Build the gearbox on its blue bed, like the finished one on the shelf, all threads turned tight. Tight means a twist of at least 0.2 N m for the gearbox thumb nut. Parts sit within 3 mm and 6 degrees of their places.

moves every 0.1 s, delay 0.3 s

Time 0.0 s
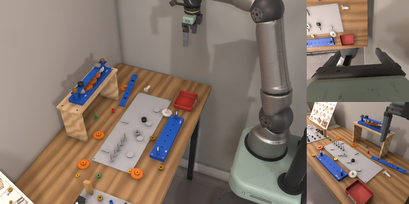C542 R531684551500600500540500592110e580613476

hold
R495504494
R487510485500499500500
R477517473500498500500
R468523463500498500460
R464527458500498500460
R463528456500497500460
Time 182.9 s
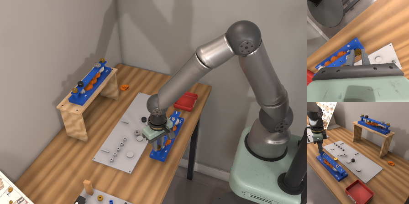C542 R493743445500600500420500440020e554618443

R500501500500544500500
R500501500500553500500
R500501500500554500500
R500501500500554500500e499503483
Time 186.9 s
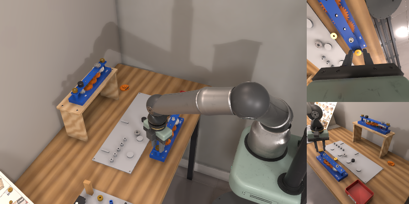C542 R493743445500600500576500435031e552635398

R500500500500449499500e501489519
R500500500500449499500
R500500499500450500500
R500499500500450500500
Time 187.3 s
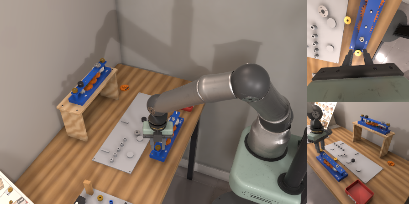C542 R493743446500600500600500507031e553628408

R500500500500449500500e501493518
R500500500500449500500
R500500500500450500500
R500500500500450499500
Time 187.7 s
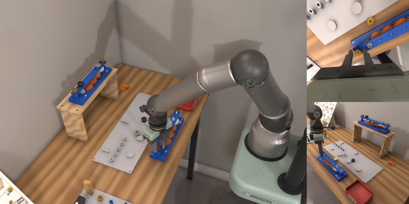C542 R493743445500600501566500575031e554624417

R500500500500450499500e500496515
R500500500500449500500
R500500500500449500500
R500500500500450500500
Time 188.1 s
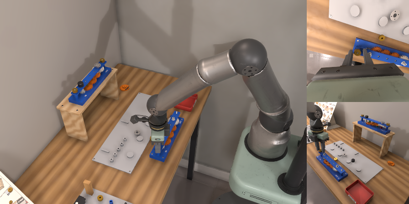C542 R493743445500600501484500599031e554621426

R500500500500450500500e500497513
R500499500500449500500
R500500500500453500500
R500500500500471500500
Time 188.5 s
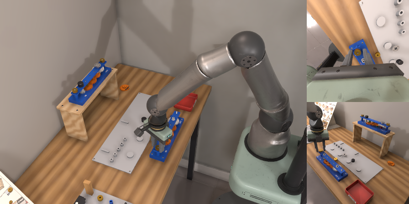C542 R493743445500600501425500566031e554619432

hold
R500500499500499500500
hold
R500500501500500500469
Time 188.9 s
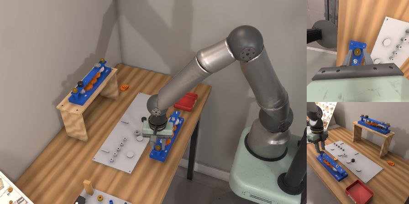C542 R493743446500600500400500507031e554618437

hold
R500501500
hold
R500501500500504500500
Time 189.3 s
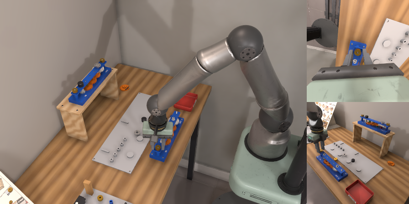C542 R493743445500600500400500506020e554618437

R500501500500522500500
R500501500500542500500e499503486
R500501500500550500500
R500501500500552500500
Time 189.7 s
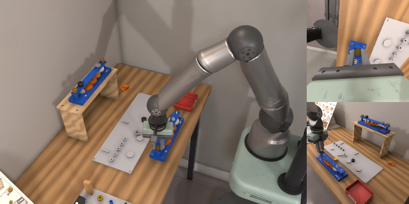C542 R493743445500600500402500521019e554618436

R500501500500552500500
R500501500500552500500e499504482
R500501500500552500500
R500501500500552500500
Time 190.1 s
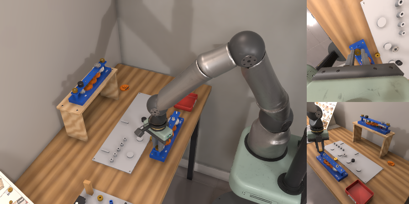C542 R493743445500600500445500583019e554620430

R500501500500552500500
R500501500500552500500e499507479
R500501500500552500500
R500501500500552500500
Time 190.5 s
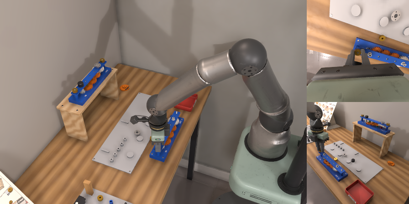C542 R493743445500600500511500599019e554621424

R500501501501552500500e499510478
R500501501501552500500
R500501501500551500500e498513476
R500501500500550500500
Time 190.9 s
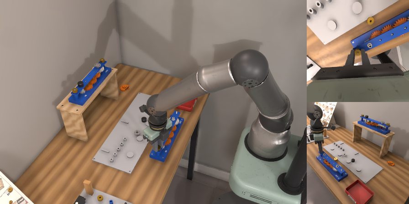C542 R493743445500600500579500561019e553624415

R500501500501543500500
R500500501501534500500
R500500501500531500500
R500500501500530500500
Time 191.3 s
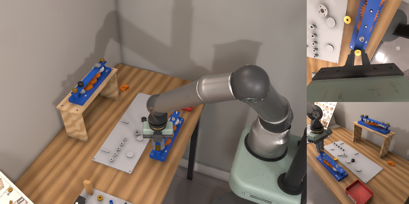C542 R493743445500600500599500489019e553629406

R500500500501523500500
R500500500501515500500e499507490
R500500500500512500500
R500500500500499500500
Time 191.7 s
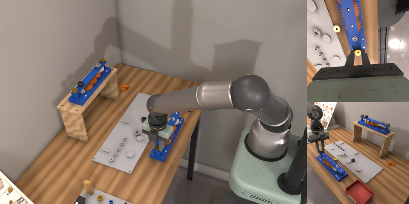C542 R493743445500600500585500447020e552633400

R500500500500494500500
hold
hold
hold
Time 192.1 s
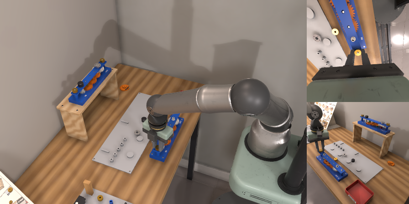C542 R493743445500600500581500442020e552635398

R500500500500500500511
hold
R500499500
R500494500
R500487501500499500500
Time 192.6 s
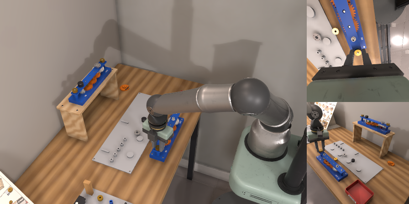C542 R493743445500600500582500442031e552634398

R499485506501490501500
R497487511501479503500
R496494517502471504500
R496501521503465504500
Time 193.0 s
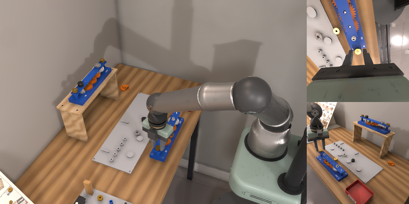C542 R493739446500600501583500444031e554632400

R495505522504462504500
R495505523505462504500
R495505522506462504500e497492524
R495505522507462503500
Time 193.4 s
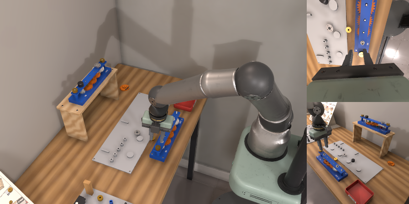C542 R491737453494600502598506482031e555627408

R495511521507463503500
R495517520507466503500
R497521514505477502500
R499522506503489501500
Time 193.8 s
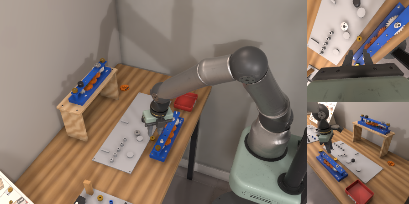C542 R489740462486599506591510540031e553623419

R500516502501496500500
hold
hold
hold
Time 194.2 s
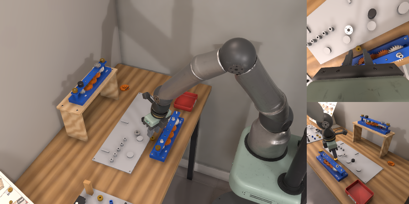C542 R488749469481598507571508570031e548624429

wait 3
R500504500501500501500
R499508501502500502500
R499510501
R498509500
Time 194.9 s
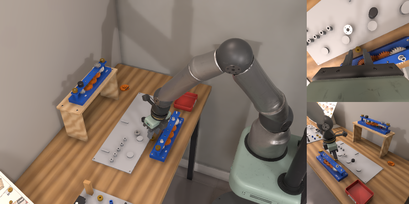C542 R488750469481598507570508571031e547624430

R498509500
R499509500
hold
hold
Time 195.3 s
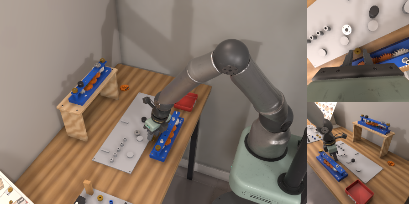C542 R487754469480598509570508571031e544626431

R500500500
R499500500500500500469
hold
R500500500
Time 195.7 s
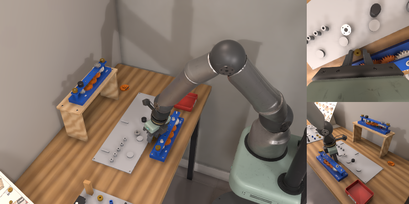C542 R487756469480597509570508571031e543627432

hold
hold
hold
R500497500
R502492501500499499500
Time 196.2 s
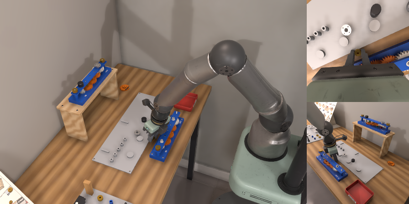C542 R487756469480598509570508571020e543627432

R510483509501493497500
R518476518501486495500
R528473528501478493500e521484517
R536475536501471491500e522484522
R539476538500469490500
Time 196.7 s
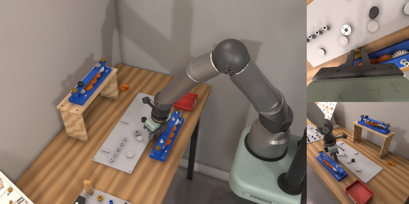C542 R489752471481598509567506574020e546625432

R539479538499469490500
R533488533499473491500
R525498525499479493500
R513504514499489496500
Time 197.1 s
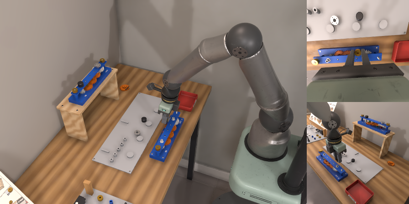C542 R504741485491599504532500595020e556617441

R504505505
R500504500
hold
hold
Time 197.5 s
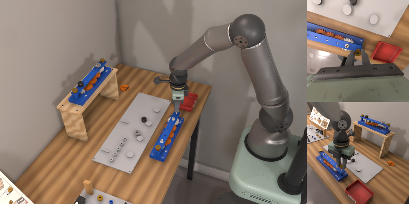C542 R515739496500600500502500600020e558616449

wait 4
R501500500500500499500
R501500500499502498500
R500502500499506498500
R500503500500511499500
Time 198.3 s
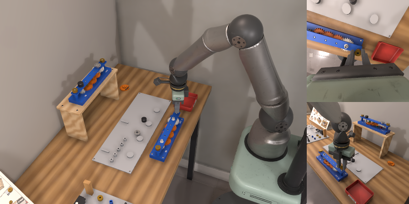C542 R515740496500600500502500600020e557616449

R500503500501514499500
R500503500501515500500
R500504500500512501500
R500503500500506502500
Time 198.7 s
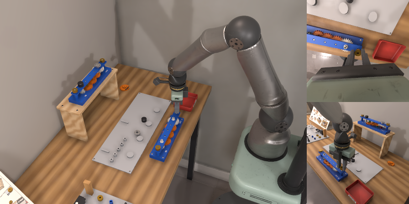C542 R515740496502600499511501599020e555617448

R500503500501501502500
R500503500
R500502500
hold
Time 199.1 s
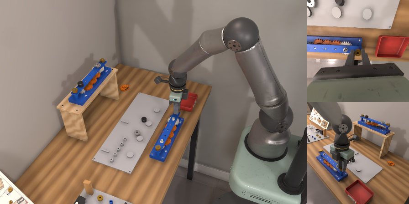C542 R515742496501600499528500596020e554618448

hold
hold
R500500500500521500500e495503492
R500500500500542500500
R500500500500548500500
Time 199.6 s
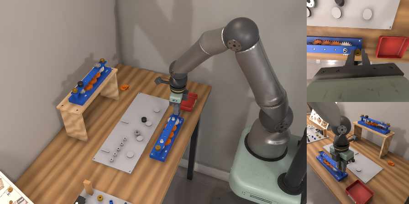C542 R515743496500600500527500596020e554618448

R500500501500548500500e488507483
R500500501500548500500
R500500501501549500500
R500500501501549500500e488511481
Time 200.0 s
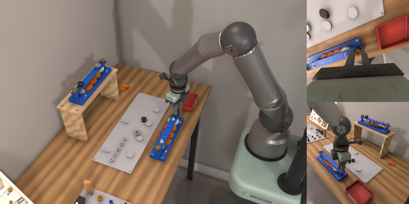C542 R515743496500600500577500564020e550621441

R500500501500548500500
R500500501500548500500e486514480
R500500501501549500500
R500500501501549500500
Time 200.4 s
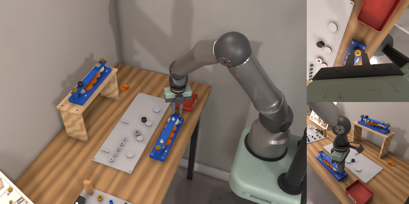C542 R515743496500600500600500503019e546624436

R500500501500548500500
R500500501500548500500e485519481
R501500501500549500500
R501500500501549500500
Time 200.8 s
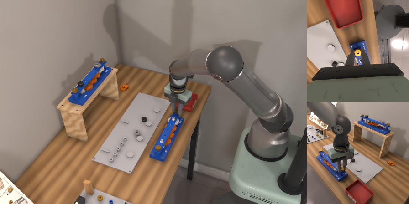C542 R515743496500600500575500434019e540630428

R501500500501548500500
R501500500500548499500e486522485
R501500500500545499500
R500500500500528500500
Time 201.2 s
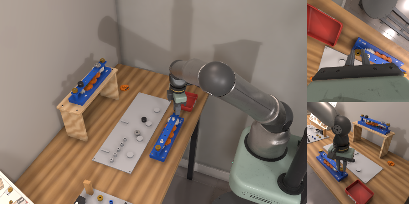C542 R515743496499600500501500400019e533640419

R501500500500510500512
hold
R500500500
hold
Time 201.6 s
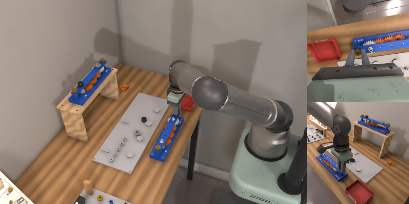C542 R515743496500600500451500413019e529645415

R500500500500496500500
R500500500500476500500
R500500500500456500500e509483511
R500500500500448500500
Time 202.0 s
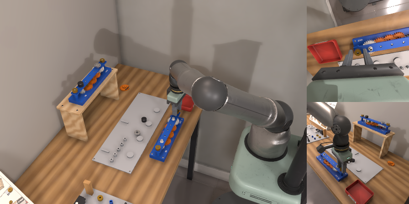C542 R515743496500600500451500413031e529645415

R500500500500446500500
R501499500500446500500
R500499500500446500500e514482516
R500500500500446500500
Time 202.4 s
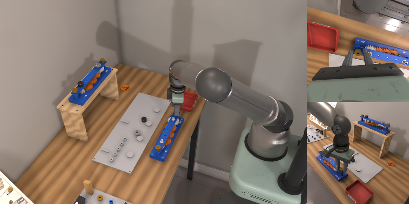C542 R515743496500600500504500400031e533639419

R500500500500446500500
R500500500500447500500
R500500500500446500500
R500500500500446500500e513488518
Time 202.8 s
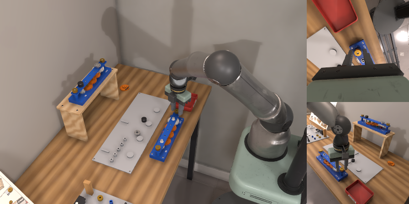C542 R515743496500600500577500436031e540630427

R500499500500447500500
R500500499501446500500
R500500500500446500500
R500500500500446499500
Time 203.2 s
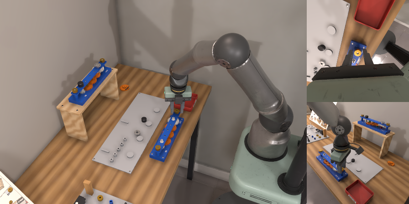C542 R515743496500600500599500514031e546623437

R500500501500447500500e509494514
R500500500500447500500
R500500500500446500500
R500499500500446500500
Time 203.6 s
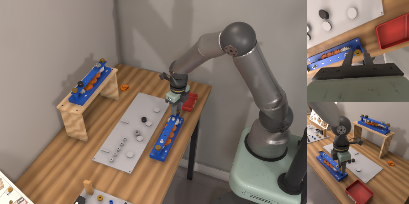C542 R515743496500600500547500588031e553618446

R500499500500446500500
R500500500500446500500
R500500500500447500500e506498509
R500500499500447500500
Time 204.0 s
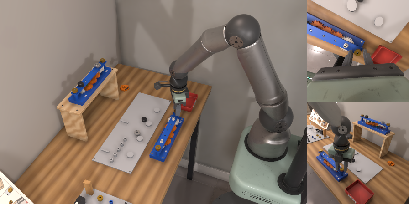C542 R515742496500600500467500594031e557616453

R500500499500446500500
R500500501500446500500
R500500500500450500500
R500500500500469500500
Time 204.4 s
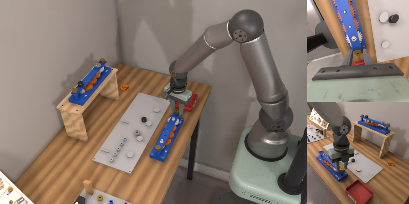C542 R515743496500600500408500539031e560615458

hold
hold
hold
R500500500500500500469
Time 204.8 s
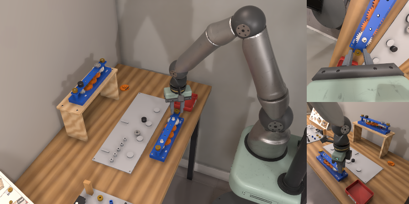C542 R515743496500600500402500481031e562615461

hold
hold
hold
R501500500500513500500
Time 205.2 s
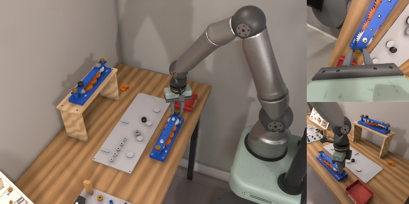C542 R515743496500600500402500481020e562615461

R501500500500535500500e495501491
R501500500500549500500
R500500500500553500500
R500500500500554500500
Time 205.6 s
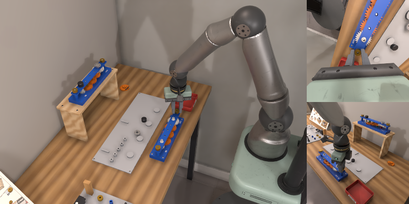C542 R515743496500600500400500506019e561615459

R500500500500554500500
R500500500500554500500e491503486
R500500500500554500500
R500500500500554500500
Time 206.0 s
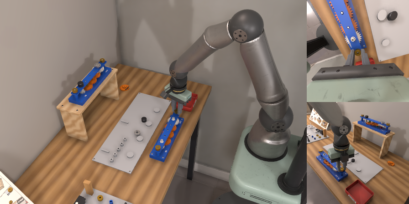C542 R515743496500600500429500571019e559616456

R500500500500554500500
R500500500500554500500e489506484
R500500500500554500500
R500500500500554500500
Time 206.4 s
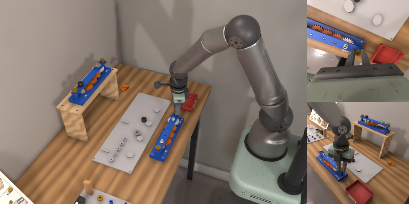C542 R515743496500600500505500600019e556617450

R500500501500554500500
R500500501500554500500e487510480
R500500501500554500500
R500500501500554500500
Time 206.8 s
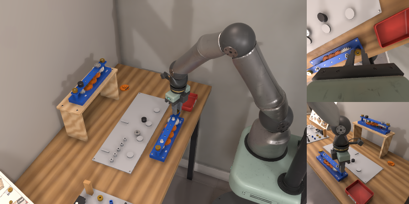C542 R515743496500600500577500563019e551620443

R501500501500554500500e485514479
R501500501500554500500
R501500501501554500500
R501500501501554500500
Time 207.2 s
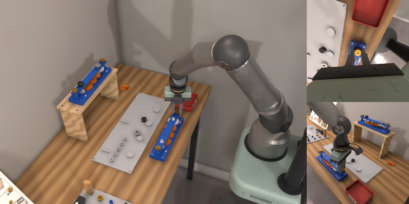C542 R515743496500600500599500485019e545624435

R501500501500554499500e483521479
R501500501500554499500
R501500500500554500500
R501500500500554500500e485523482
